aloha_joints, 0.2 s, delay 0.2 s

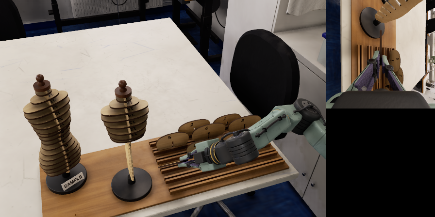R joints -41 102 -71 108 61 -99 13, 254 601 143, 32 64 -70, 64 40 66, 4. Torso joints 616. Base. Camera -487 493 950, 76 18 -62, 23 -97 0
[-0.713, 1.773, -1.242, 1.881, 1.061, -1.727, 0.223, 0.03, 0.616, 0.000, 0.000, 0.000]

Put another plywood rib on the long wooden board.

[-0.628, 1.663, -1.126, 1.715, 1.257, -1.674, 0.062, 0.00, 0.617, 0.000, 0.000, 0.000]
